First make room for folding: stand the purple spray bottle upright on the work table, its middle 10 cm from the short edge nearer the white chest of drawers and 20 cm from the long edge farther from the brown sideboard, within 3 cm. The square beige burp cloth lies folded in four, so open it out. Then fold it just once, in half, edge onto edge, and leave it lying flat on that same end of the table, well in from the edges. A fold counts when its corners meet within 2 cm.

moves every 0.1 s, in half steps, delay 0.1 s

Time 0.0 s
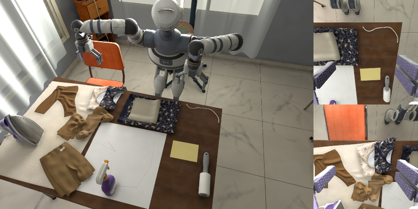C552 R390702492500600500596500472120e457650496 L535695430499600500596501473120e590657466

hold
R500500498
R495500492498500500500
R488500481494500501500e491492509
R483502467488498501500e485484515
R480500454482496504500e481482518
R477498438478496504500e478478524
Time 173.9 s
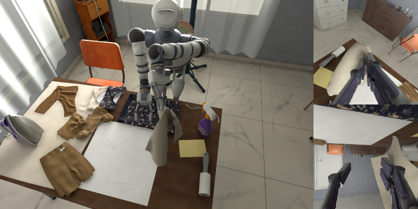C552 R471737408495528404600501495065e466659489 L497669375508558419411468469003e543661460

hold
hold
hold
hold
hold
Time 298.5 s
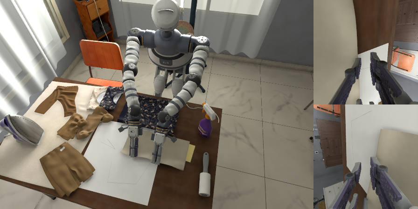C552 R456755365494559419504581559020e450708477 L488755355479565427482424437020e542706448

R506454524 L506454522e539470489
R504470518 L505470516
hold
hold
hold
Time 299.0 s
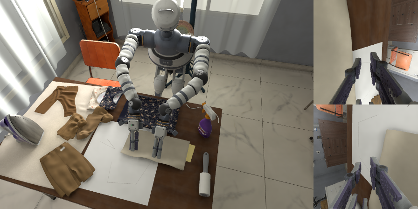C552 R457747368494559419504581559020e441698478 L489747358479565427482424437020e550700446

R498478522506500499540 L504478522504498498540
R498458544512502499540e453452516 L510458543510496497540
R495444561514504499540e448442523 L513444557512496497540
R496444567518504498540e454440526 L513446563514496497540
R494444573520504498540e458438530 L514444567516494497540
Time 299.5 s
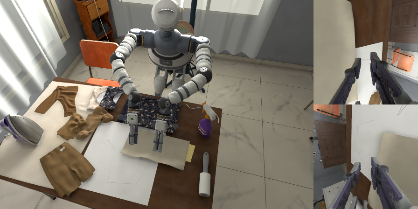C552 R457739376493564423506577563031e433690481 L491739366482569430482428433026e556693446

R493450579520504498525e459448532 L514450571518494494533
R489450581520504498500 L514450571518496494500
R487462583524504496500 L512460569520498494500e517470507
R485466584524504496500 L512464569520498494500
R485466584522504498500 L510466569520498494500
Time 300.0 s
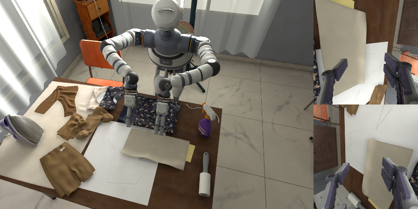C552 R454726397492576435510565575079e421675490 L495726385487579440483438423080e563682447

R487468577520506498500 L510466565518496496500
R488474569518506498500 L509474557518496496500
R491480555516504499500 L508478545514498497500e500486504
R492484545514502499500 L505482536512500497500
R496490526 L504490522
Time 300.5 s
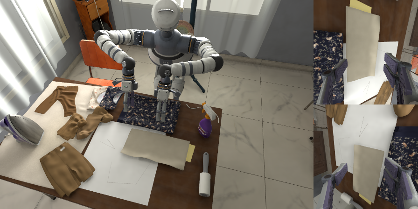C552 R451718416491585448514553583080e414667499 L497718401490587451483450415080e566676450

hold
hold
hold
hold
hold
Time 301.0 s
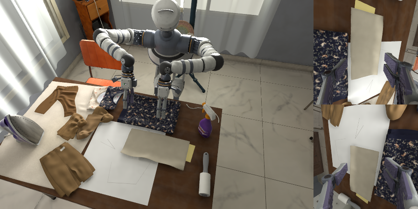C552 R450717420491587451515550585080e413666501 L497717403491588454482453413080e566675450

hold
hold
hold
hold
hold
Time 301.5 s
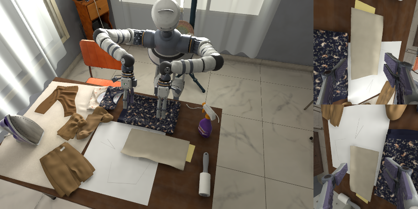C552 R450717420491587451515550585080e413666501 L497717403491588454482453413080e566675450

hold
hold
hold
hold
hold
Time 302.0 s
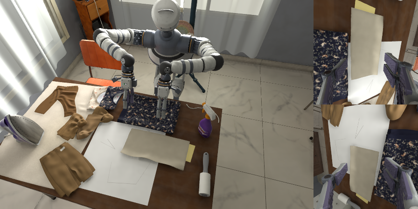C552 R450717420491587451515550585080e413666501 L497717403491588454482453413080e566675450

done
